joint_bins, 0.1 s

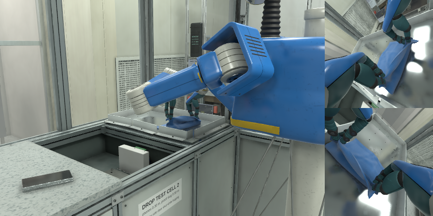R joints 15 15 -6 123 9 -112 25, 486 -203 53, -21 3 -98, 96 -15 -21, 0, tips 16 37 125, 22 51 125, 6 52 126. L joints 60 30 -59 102 50 -74 36, 533 -56 78, -7 7 -99, -75 65 10, 0, tips 13 -34 124, 21 -47 124, 3 -46 124. Torso joints 567. Base. Camera -297 1019 418, 62 -75 -21, -77 -63 -1

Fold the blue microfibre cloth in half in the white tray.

131 128 130 120 130 128 127 0 128 128 128 128 128 128 128 128 128 129 125 128 120 130 130 124 0 128 128 128 128 128 128 128 128 128 128 128 128 128
